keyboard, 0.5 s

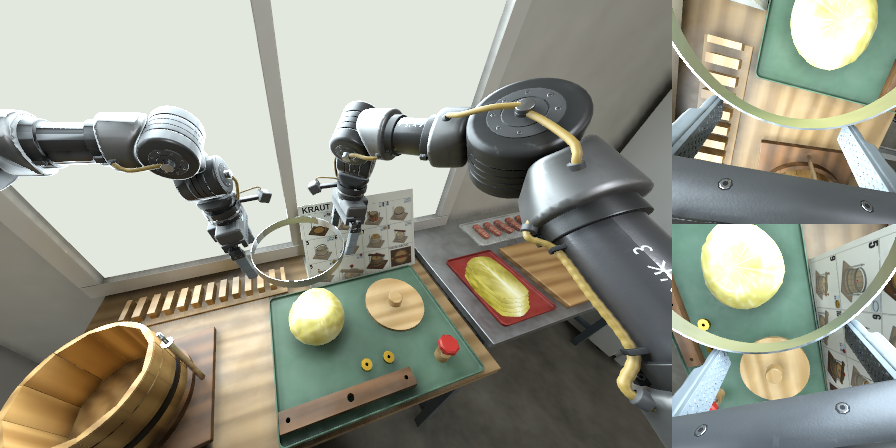R 14 391 447, -15 99 -5, -30 1 95, 107. L -205 391 377, 15 99 6, 31 1 -95, 107. Base. Camera 682, 0 62 79, 100 0 0

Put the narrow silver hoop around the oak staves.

R> a2 x1 L> a1 f1 x1 B 0 0 11.2
